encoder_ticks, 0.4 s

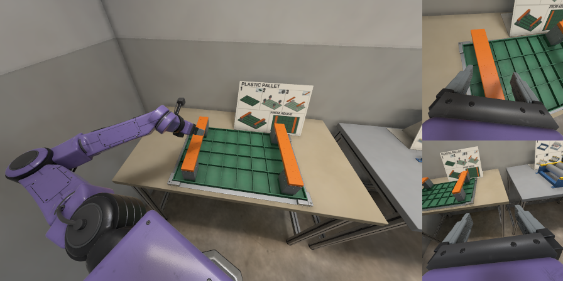R joints 169 11 -80 132 103 -103 61, 300 -474 257, 84 37 -39, 43 -90 5, 94. L joints 110 104 76 135 43 71 21, 478 392 191, 70 3 -71, 5 -100 0, 84. Torso joints 758. Base. Head 34 46. Camera 117 46 622, 58 39 -72, 56 -83 0
3976,2177,1135,3549,3218,871,2743,94,3296,3228,2912,3583,2542,2860,2284,84,758,0,0,2048,2439,2570

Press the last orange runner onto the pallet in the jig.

3976,2176,1136,3549,3218,872,2744,94,3326,3302,2956,3555,2786,2795,1982,84,758,0,0,2048,2438,2569
